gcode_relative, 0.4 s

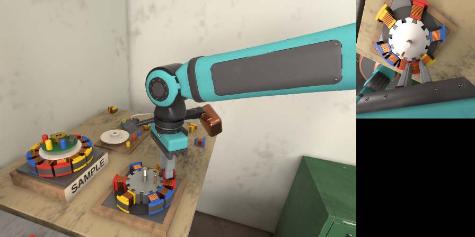R 461 15 66, 0 0 -100, 88 -48 0, 20. Base. Camera 215 364 408, 49 -77 -42, -83 -56 6

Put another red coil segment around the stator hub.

G91 G1 X0.1 Y0.3 Z-0.9 A0.0 B0.0 C0.0 S0.3
